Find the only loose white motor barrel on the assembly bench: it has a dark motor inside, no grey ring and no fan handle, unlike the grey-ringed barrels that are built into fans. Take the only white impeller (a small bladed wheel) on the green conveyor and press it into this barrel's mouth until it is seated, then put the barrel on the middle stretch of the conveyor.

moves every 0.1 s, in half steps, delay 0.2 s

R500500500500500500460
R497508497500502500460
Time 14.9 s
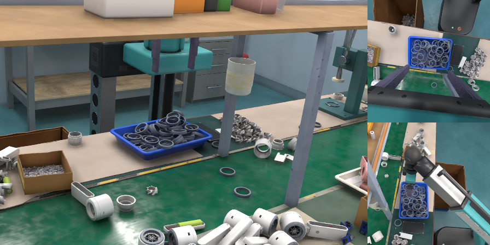C522 R504604610500600500582500557128e502543633

R488522492499504498460
R479540481497510497500
R469554470495514498460
R462564453495518498460
R459572437492522497472
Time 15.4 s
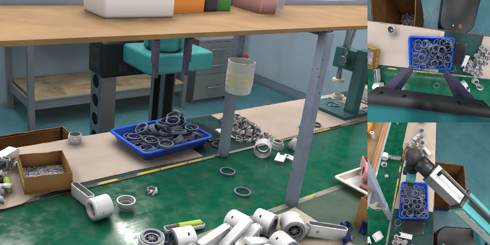C522 R500612606501600498585500552084e498549631

R462572425492524497500
R472566421492524497500
R479560418490524498500
R482558414490524498500
R483554411490524498500
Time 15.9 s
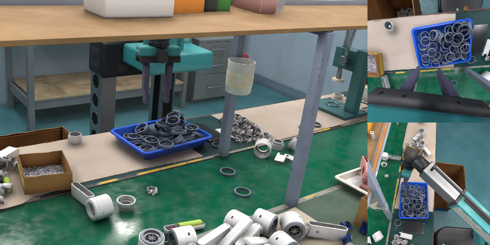C522 R491630587503600492594500533056e490564618

R486552408490522498500
R488548405491520500500
R494546402493518499500
R498546402493518499500
R504552404493516499500
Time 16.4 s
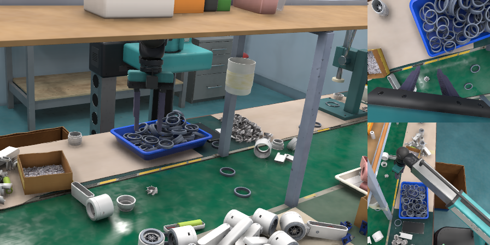C522 R488643563502599484599500514056e487576598

R510554408494514501500
R517558416494512501500
R519550430494510501500
R517540449
R511526465497504499500
